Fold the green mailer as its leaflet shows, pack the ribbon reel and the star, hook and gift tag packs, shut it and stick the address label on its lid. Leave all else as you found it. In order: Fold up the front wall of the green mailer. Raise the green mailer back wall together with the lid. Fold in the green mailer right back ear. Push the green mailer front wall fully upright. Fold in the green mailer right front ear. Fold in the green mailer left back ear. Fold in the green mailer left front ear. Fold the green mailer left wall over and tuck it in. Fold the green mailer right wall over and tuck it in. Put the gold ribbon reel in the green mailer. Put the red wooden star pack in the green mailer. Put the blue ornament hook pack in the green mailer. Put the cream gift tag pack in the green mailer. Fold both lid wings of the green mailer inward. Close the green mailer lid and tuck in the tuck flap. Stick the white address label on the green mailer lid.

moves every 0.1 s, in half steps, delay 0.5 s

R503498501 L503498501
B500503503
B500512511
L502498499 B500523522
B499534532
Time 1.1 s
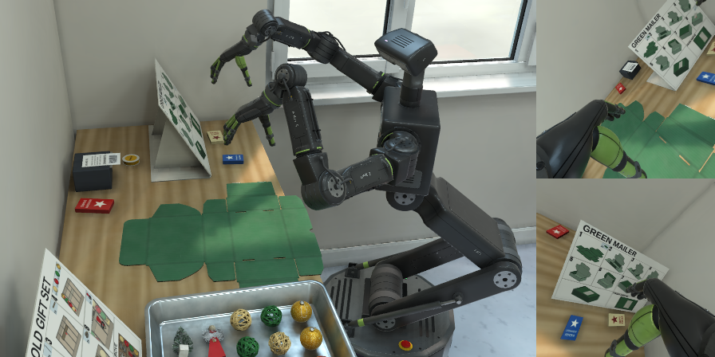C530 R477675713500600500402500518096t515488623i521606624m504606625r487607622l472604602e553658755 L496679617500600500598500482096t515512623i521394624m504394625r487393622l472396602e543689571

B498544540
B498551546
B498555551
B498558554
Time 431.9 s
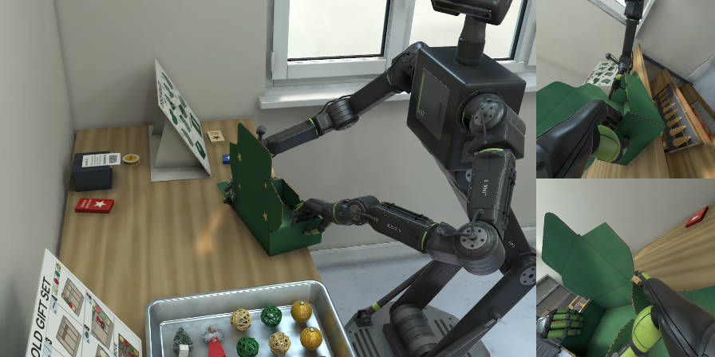C530 R502726630548514413412499452096t514464607i527643597m503628621r482645597l461624585e567697702 L534727581451587508540530413003t511457620i520440625m503438625r487425622l471439610e616680501

L502544495498498483500
L502540495499498485500
L503538496
L503536496497498486500
hold
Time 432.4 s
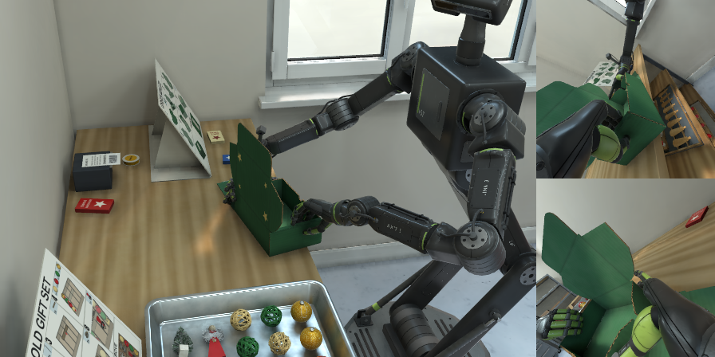C530 R502726630548514413412499452096t514464607i527643597m503628621r482645597l461624585e567697702 L534727581451587508540531414003t512456620i520440625m503437626r487425622l471438610e616680501

L503534496
hold
hold
L503536496t502512505i500498500m500500501l501498499
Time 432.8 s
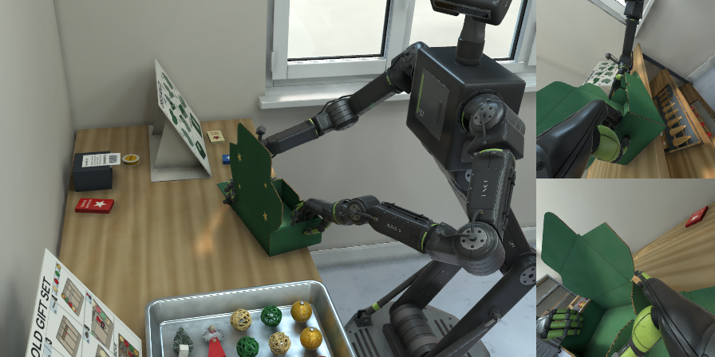C530 R502726630548514413412500452096t514464607i527643597m503627621r482645597l461624585e567697702 L534727581451587507540530413003t512457620i520440625m503437626r487425622l471439611e616680501

Lt504512506i500496500m500500501
Lt505513506i500495500m500501500
Lt501509503i500497500m500501499l503499501
Lt498500499i500501500m500502497
Lt497496498i500503500
Lt498495498m500503497
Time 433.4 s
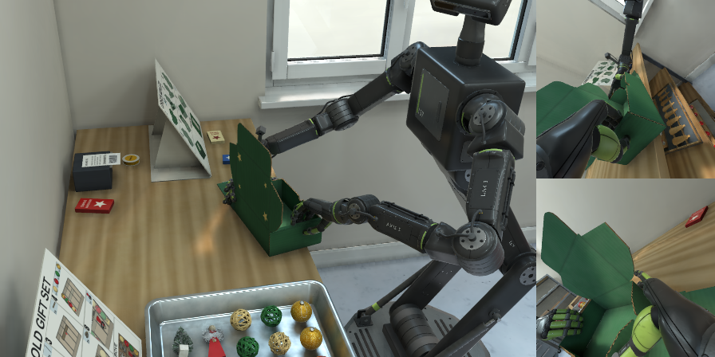C530 R502726630548514413412500452096t514464607i527643597m503627621r482645597l461624585e567697702 L534727581451587507540529413004t512458620i520439625m503437626r487425622l471439610e616680502

Lm501504498
Lm501505500
Lm501505501
Lm500506501
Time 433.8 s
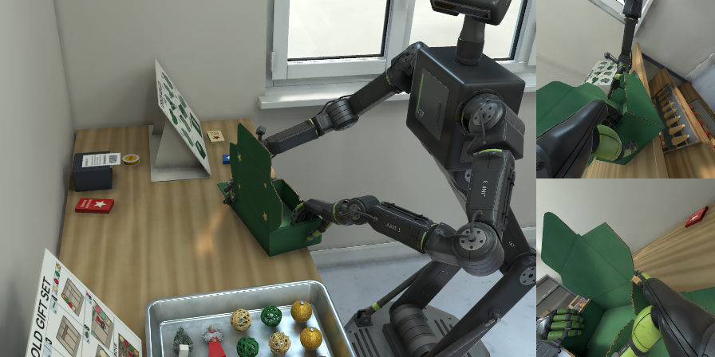C530 R502726630548514413412500452096t514464607i527643597m503627621r482645597l461624585e567697702 L534728581451587506540529413020t515471626i520435625m503437626r487425622l468438609e616681502

hold
Li501499500m500503500l504499500
Lm500501499
Lm501499498
Lm501496499
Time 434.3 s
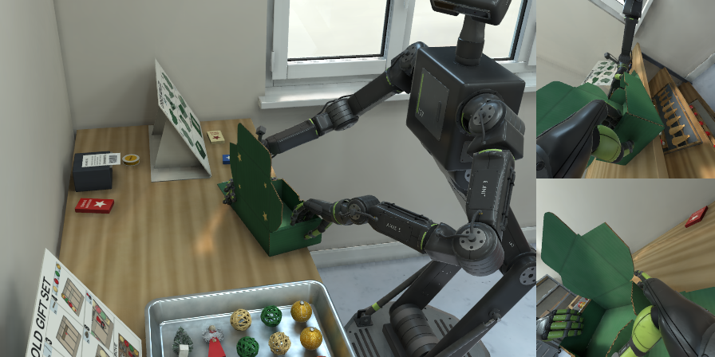C530 R502726630548514413412500452096t514464607i527643597m503627621r482645597l461624585e567697702 L534728581451587506540529413013t513466624i520438625m504438626r487425622l468438609e616681502

Lm501495499
Lm501497499
Lm500501500
hold
Lm499503501
